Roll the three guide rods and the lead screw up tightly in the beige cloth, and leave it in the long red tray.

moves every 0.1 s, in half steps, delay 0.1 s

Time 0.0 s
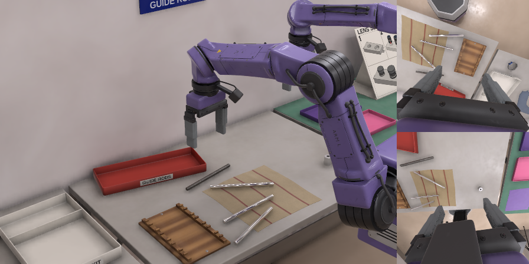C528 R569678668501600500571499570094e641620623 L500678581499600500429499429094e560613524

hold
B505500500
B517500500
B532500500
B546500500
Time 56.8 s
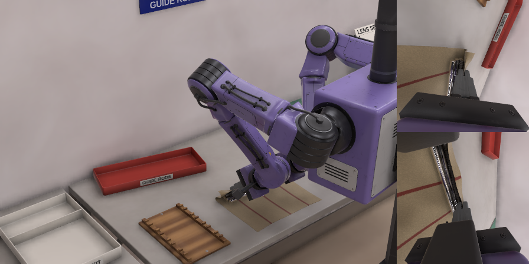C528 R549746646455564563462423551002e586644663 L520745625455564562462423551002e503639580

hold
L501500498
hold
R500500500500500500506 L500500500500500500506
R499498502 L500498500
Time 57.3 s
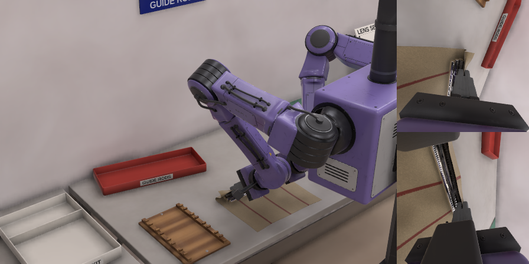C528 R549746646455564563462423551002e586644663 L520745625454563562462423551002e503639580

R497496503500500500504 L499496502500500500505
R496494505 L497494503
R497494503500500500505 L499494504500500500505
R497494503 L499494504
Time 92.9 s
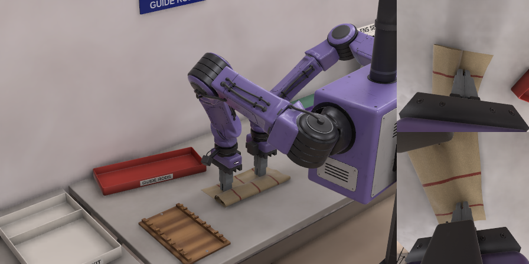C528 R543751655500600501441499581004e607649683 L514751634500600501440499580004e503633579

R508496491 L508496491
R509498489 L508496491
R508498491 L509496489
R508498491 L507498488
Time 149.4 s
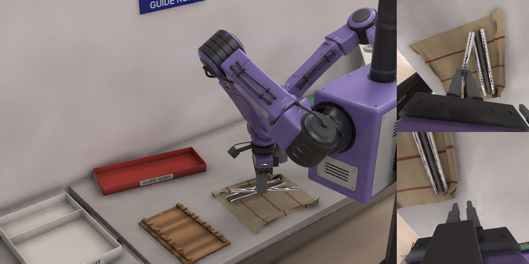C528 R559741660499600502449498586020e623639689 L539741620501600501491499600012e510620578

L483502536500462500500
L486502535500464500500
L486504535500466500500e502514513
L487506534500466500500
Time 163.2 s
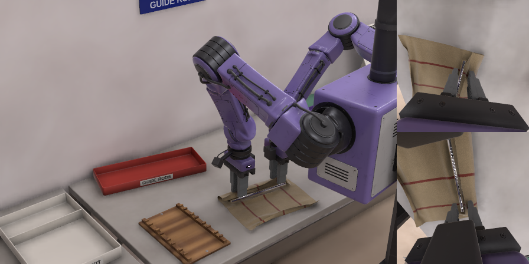C528 R554746639500600502449498586036e607640682 L523746622500600502449498586037e506623576

R494494510500506500500 L494494513
R493498512500504500507 L493498515500504500506
R494506510 L494506513
R495512509 L495512509
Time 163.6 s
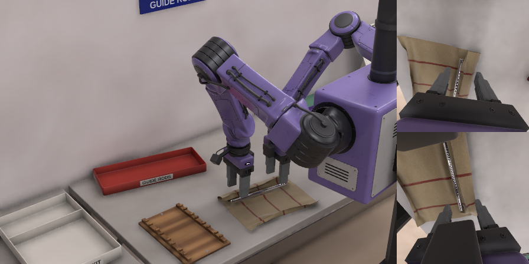C528 R553745641500600502452498588057e607640682 L522745624500600502451499587057e506624576

R499518504 L497518503
R499522502 L499522502
R500526500 L500526500
R500526500500500500503e494520500 L500526500
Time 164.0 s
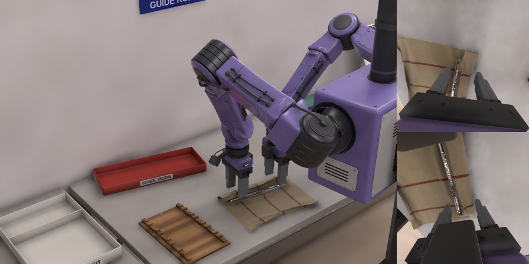C528 R553748641500600502452499588057e607642682 L521748625500600502451499587057e506625577

R500522500e494522500 L500522500
R500518500500500500495 L501518498500500500495
R500512500 L501512498
R500508500 L500508500
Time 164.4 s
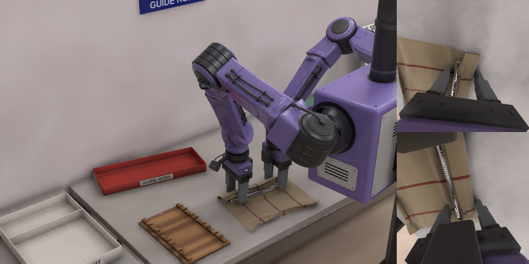C528 R553752641500600501452499588052e606645682 L522752625500600502451499587052e506628579

L500504500
R500502500
hold
R500500500500500500495 L500500500500500500496
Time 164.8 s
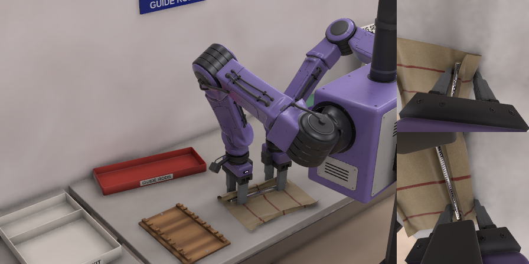C528 R553753642500600502452499588052e605645682 L522753625500600502451499587052e506629580

hold
hold
hold
R500500500500500500497 L501500498500500500497
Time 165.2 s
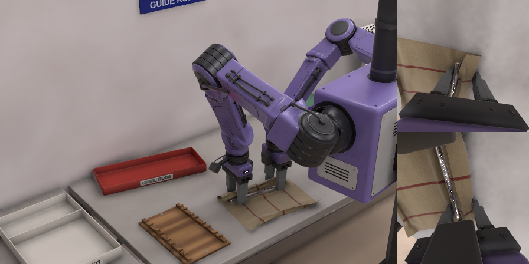C528 R553753642500600502452498588047e605646682 L522753625500600502451499587048e506629580

L502500501500500500497
hold
hold
hold
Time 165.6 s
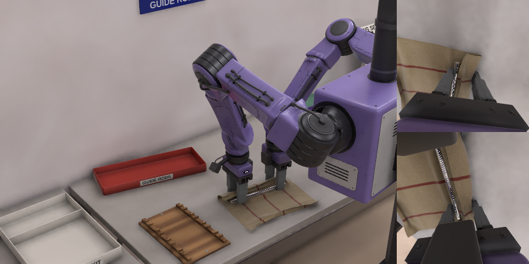C528 R553753642500600502452498588044e605646682 L522753625500600502451499587045e506629580

hold
R501500498500500500496 L498498499500500500496
hold
R501498498500500500496 L500496497500500500496
hold
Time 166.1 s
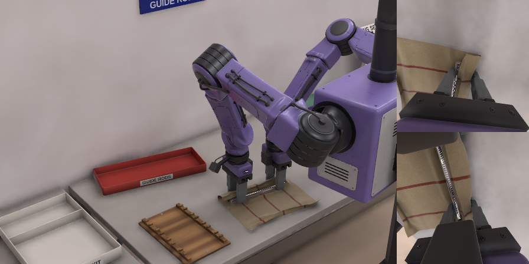C528 R553753642500600502452498588038e605646682 L522753625500600502451499587038e506629580

R500496500 L501496498
hold
hold
hold
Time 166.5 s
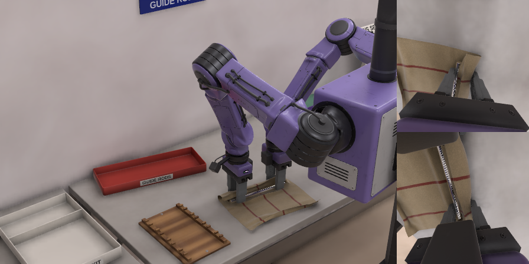C528 R553752641500600502452499588038e605645682 L522752625500600502451499587038e506628580

hold
hold
R500498500500500500504 L500498500500500500504
hold
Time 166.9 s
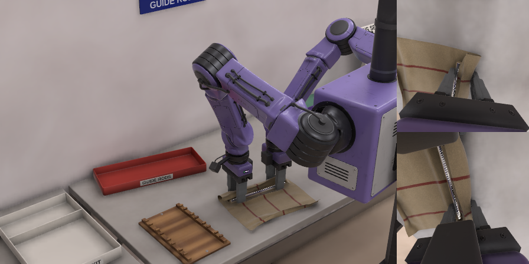C528 R553752642500600502452499588042e605645682 L522752625500600502451499587038e506628580

R500500500500500500505 L500498500500500500509
R501500498
R501498498 L500496500500500500512
R501494498 L500492500e494500492
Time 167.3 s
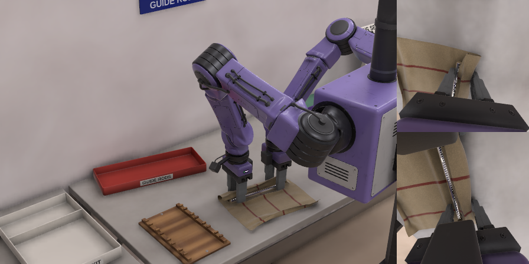C528 R553752642500600502452499588047e605645682 L522752625500600502451499587038e506628580

R500488500 L500484500
R500480500 L498478499
R499472502500500500506 L498472499
R500470500 L500470497
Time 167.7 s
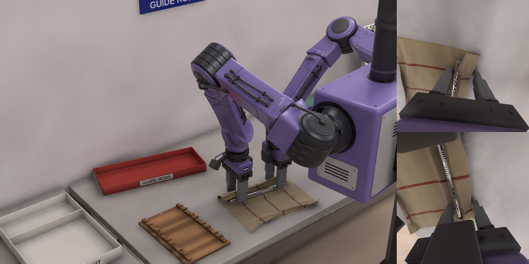C528 R553749642500600502452498588053e606643682 L521749625500600502451499587050e505627577

R501472496500500500497 L503470497
R506470490 L505470491
R510468485e507484501 L510468485
R515468476 L515470473
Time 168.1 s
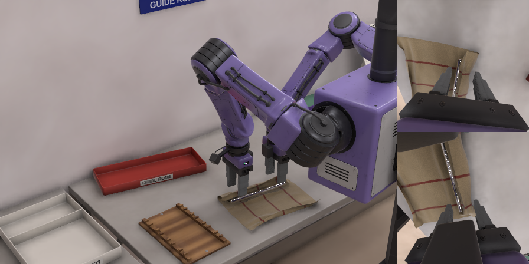C528 R553744640500600502452498588050e607639682 L522744624500600502451498587050e505622575

R520472467500498500496 L522472464500498500496
R526478457 L529478454
R530484449500498500495 L532484446500498500491e513466482
R534490445 L533492439498498499500e516470484
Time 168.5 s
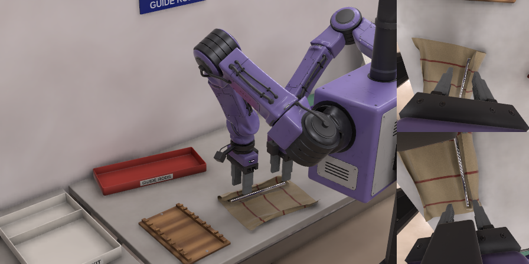C528 R557740634499600502451498587041e607636681 L526740617500600502450498587041e508616572

R536496442500498500495 L533498439498498499495e516474490
R536502442 L533504439
R535508443498498499496 L535508443500498500496
R535514443498498499500e471506481 L535512443
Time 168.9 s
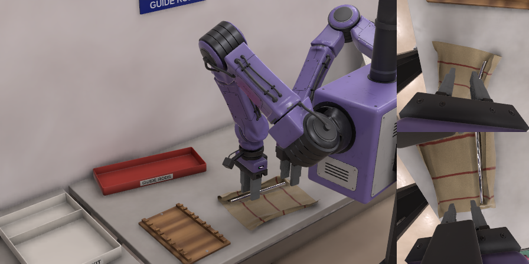C528 R562740625499600502450498587032e605634678 L531740608500600502449499586032e510612571

R531518448498498499497 L533516449
R529518454 L527518452
R524518460 L525518458498498499496
R520516467 L521516466e534498528
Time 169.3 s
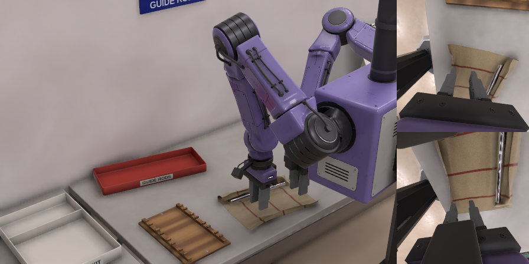C528 R568743616500600501449499586029e598635674 L537743598500600502449498586028e520608577

R515514473 L516514474
R510510482 L511510483500500500500
R505506491500500500503
L503502497
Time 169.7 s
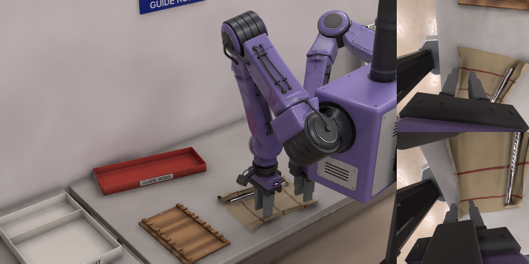C528 R570745612500600501449499586032e596637672 L539744595500600502448499585028e523609580

R500500500500500500495
hold
hold
hold
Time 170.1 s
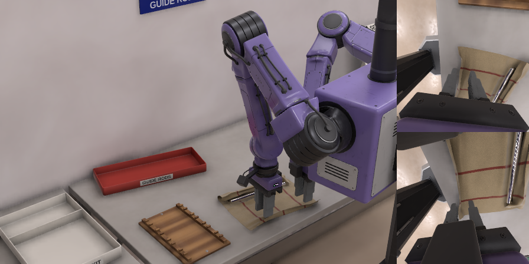C528 R570745612500600501449499586027e596637672 L539745595500600502448499586028e523609580

hold
R501502498 L501504498500500500503
R501504496 L503506497
R504510493500500500503 L504512495500500500495
R504514493500500500496 L504514495500500500493
R504518493 L504518495
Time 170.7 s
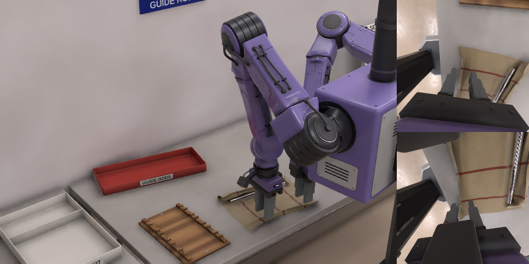C528 R571746611500600501449499586027e594637671 L540746594500600502448499586024e522611581

R502520494500500500495e493520499 L503520497
R504522495500498500505 L503522497
R504524495500498500490 L500522497500500500496
R503522497 L501520498
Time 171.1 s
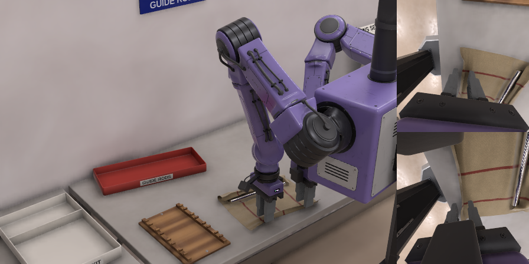C528 R571750610500600501449499586020e593641671 L540749593500600501448499586020e518615582

R501520498 L501520498
R500516500 L501516498
R500514500 L501512498
R500508500
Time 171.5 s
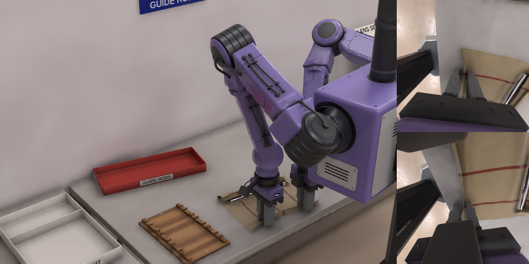C528 R571753610500600501449499586017e592643670 L540752593501600501448499585020e516618583

R500504500500502500503 L500502500500500500496
R499504502500502500503 L499502502
R497502503500500500495 L497502503500500500497
R498502506 L496502505
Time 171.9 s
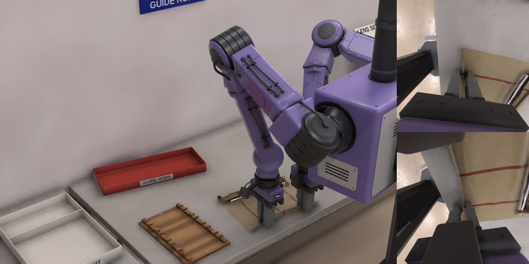C528 R571753610500600502449498586017e592643670 L540753593500600501448499585016e516619583

R498502506500500500492 L496502505500500500496
R498502506 L496502505
R499504504500500500497 L496502505500500500497
R498502506 L496502505
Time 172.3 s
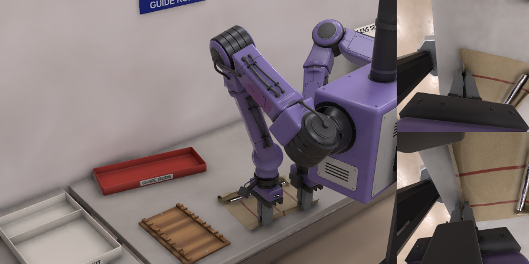C528 R571753611500600502449498586009e592643670 L540753594500600502448499585009e516619583

R498502506 L496502505
L496502505
R498502506500500500495 L495502506
hold
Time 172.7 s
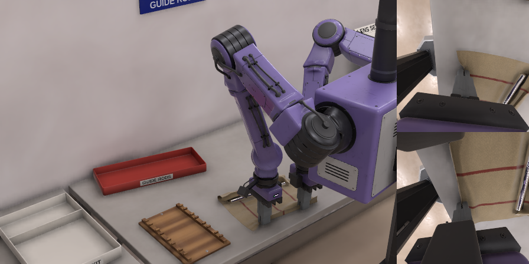C528 R570753611500600502449498586002e592643670 L540753594500600502448499585002e517618583

R498502506 L496502505
hold
L497502503
hold
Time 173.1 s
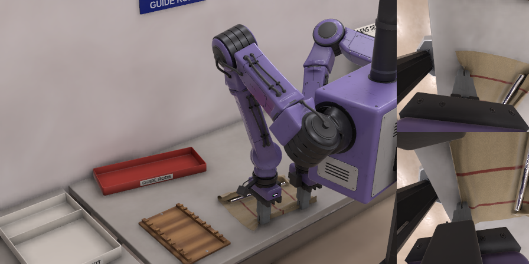C528 R570753612499600502449498586002e593642671 L539753595500600502448499585002e517618584

hold
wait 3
R499496502 L499496502e512492505
R500488503 L499488504e519482503
R499478504 L498478506e531470500
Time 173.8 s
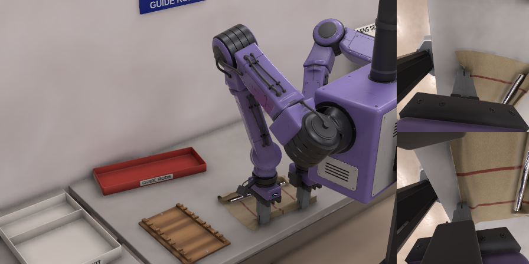C528 R570753612499600502449498586002e593642671 L539753595500600502448499585002e518618584

R498470506 L498470509e537462497
R494466510 L495464512e530460489
R491464514 L494462513
R489468519 L490466515
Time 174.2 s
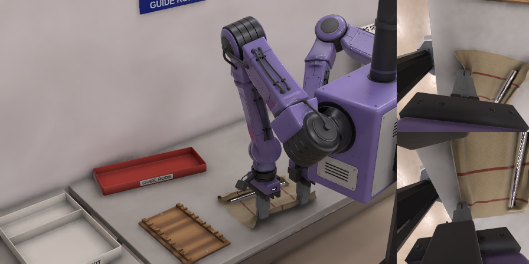C528 R569748613499600502449498586002e596638672 L538748597500600502448499585002e524611582

R489472519e523484517 L487472518
R487478518 L486480517
R490482515 L490484515
L495490509
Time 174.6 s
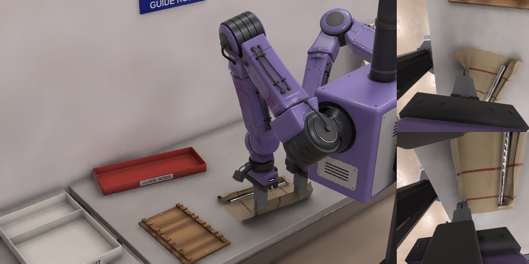C528 R567743617499600502449498586002e599635674 L536743600500600502448499585002e520609577

hold
hold
hold
R499496502 L497496503
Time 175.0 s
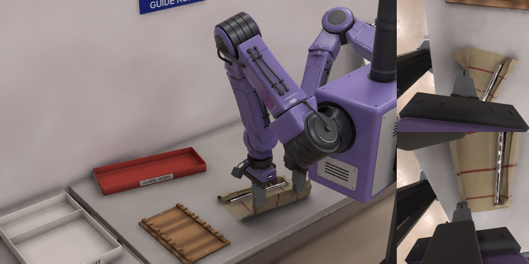C528 R567742617499600502449498586002e599635675 L536742601500600502448499585002e519609576

R498490506 L496490505
R496482507 L495482509
R494476510 L494476510
R491472514 L493472515
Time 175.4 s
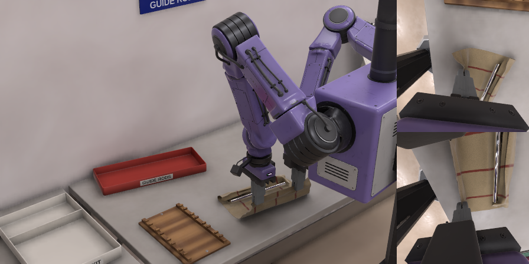C528 R566740619499600502449498586002e601633675 L535739602500600502448499585002e517608573

R489470519500502500500 L490468518500502500500
R488468524 L488468524
R485468527e528490516 L485468527
R483468530e528490516 L481468531
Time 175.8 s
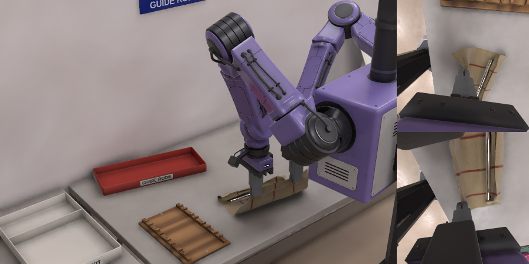C528 R565735622499600502450498586002e604630676 L534735605500600502449499586002e514607569

R482470534e528492516 L480470536
R478472539e525490511 L477470543
R474476546e525496513 L474476546
R470480551500502500500e525500513 L472482552500502500500
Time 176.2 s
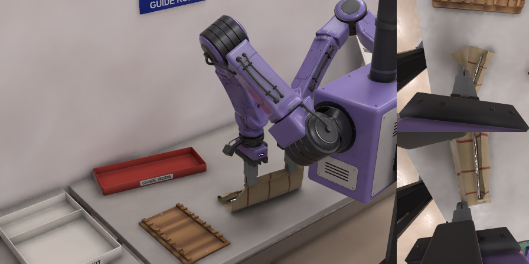C528 R561730629499600502450498586002e610628679 L529729612500600502449499586002e510608564

R471484554e522504514 L471488554
R469492555e518508513 L469496555
R468498557e514510512 L469500555
R469508555e508518512 L469508555
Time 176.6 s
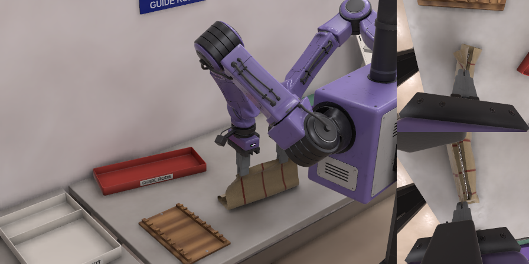C528 R556728637499600501450498587002e613629681 L525728620501600501450499586002e508611565

R471514556500502500500e502524510 L469514555
R473522553e502524510 L472522552502502501500
R473528551e498528509 L473528551
R474534546e496528507 L475534545
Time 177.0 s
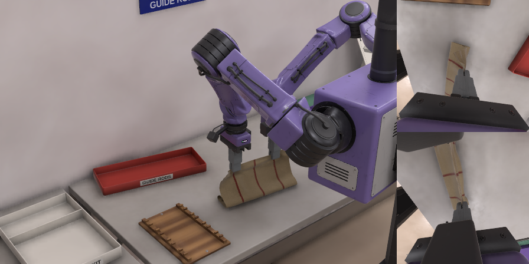C528 R550731647500600501451499587002e614634684 L519731631500600501450499587002e506618571

R477538543e490532505 L476536540
R480542536e487534502 L482540534
R481542531502502501500e486534501 L483542530
R487542525e489532501 L487544525500502500500
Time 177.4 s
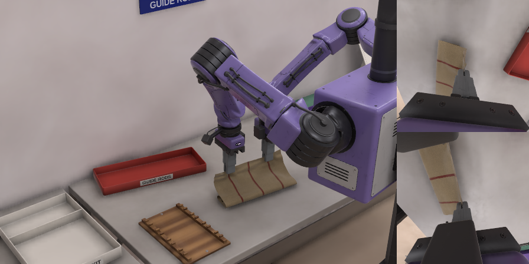C528 R547738654500600501451499587002e612639684 L516738637500600501450499587002e505625576

R488540521 L488542521
R491540516 L491540516
R493538512 L491536514
R494532510500500500500 L494534510
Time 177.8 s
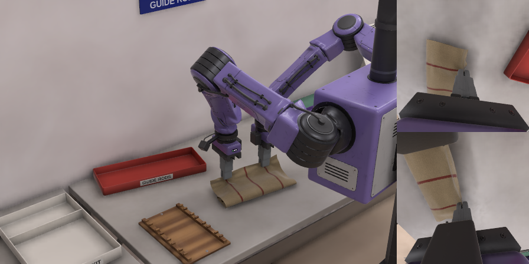C528 R545745657500600502452498588002e610644684 L514745640501600501451499587002e505632580

R495528509 L494530508
R496524507 L495526506
R496522505 L496520505
R497514503 L497512503
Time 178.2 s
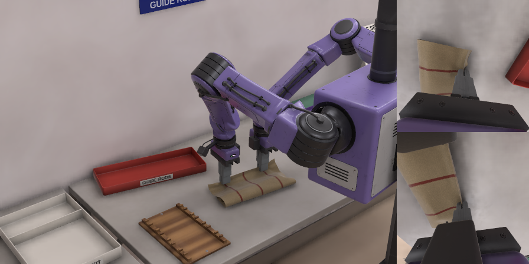C528 R544749658500600502452499588002e609646684 L513749642501600501451499587002e505635582

hold
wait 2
R499500502 L500500503
R499502504 L499502504
R496504507 L496504507
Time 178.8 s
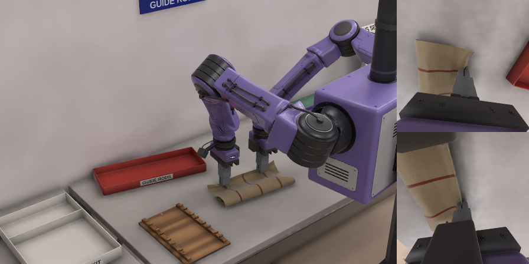C528 R544750659500600502452498588002e608647684 L513750642500600501451499587002e505636582

R496506507 L495506506
R495506509 L495506509
R495506509 L495506509
R496504507 L495504509
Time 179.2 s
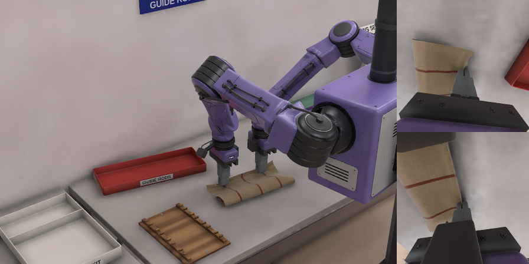C528 R543751660500600502452498588002e608648684 L512751643500600501451499587002e505638583

R495502506e503510503 L496502507
hold
hold
L500500500
